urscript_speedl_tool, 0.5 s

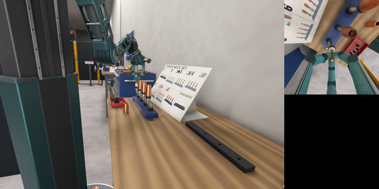R -27 118 856, 0 100 0, -94 0 -34, 6, tips 0 -10 152, 11 6 152, -10 6 152. Base. Camera 283, 1 26 97, 100 -4 0

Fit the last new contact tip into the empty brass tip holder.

speedl(in_tool([-0.001, -0.001, 0.016, 0.00, 0.00, 0.00]), a=5)
rq_move(255)
set_thumb([0.000, 0.000, 0.000])
set_index([-0.002, 0.002, -0.001])
set_middle([0.000, 0.000, 0.000])
set_base([0.000, 0.000, 0.000])
